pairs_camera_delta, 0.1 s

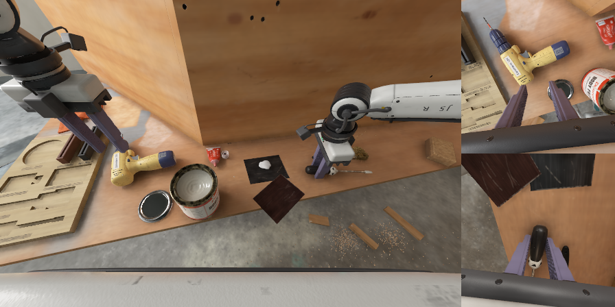R 291 55 514, 17 62 77, 5 -78 62, 32. L -296 -17 379, 0 62 78, 100 0 0, 46. Base. Head 0 52. Camera 1364, 0 -62 -78

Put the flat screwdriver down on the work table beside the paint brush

R: position x=-1 y=+0 z=+0 grip=-31 | L: position x=+0 y=+0 z=+0 rotation rx=+0.1 ry=+0.0 rz=+0.0 | base forward=+0 left=+0 turn_left=+0.0
